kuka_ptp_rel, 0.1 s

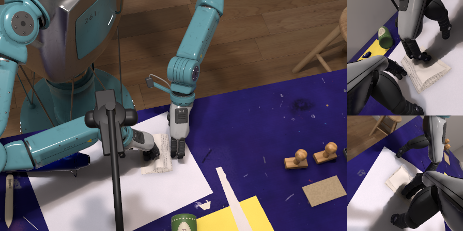R joints 51 66 -64 128 49 -61 24, 410 -232 771, -11 -13 -98, 78 60 -17, 49, tips 15 15 124, 21 79 126, 4 79 125. L joints 80 3 -94 82 53 -52 36, 476 -133 768, -7 1 -100, -60 80 5, 79, tips 15 0 124, 21 -94 126, 4 -93 125. Torso joints 227. Camera 720 -727 2065, -19 45 -88, 87 50 7

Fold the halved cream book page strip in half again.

R: PTP_REL {A1 0.14, A2 -0.32, A3 0.02, A4 -0.19, A5 0.02, A6 -0.21, A7 -0.01}
R: GRIP(49.6)
L: GRIP(78.7)
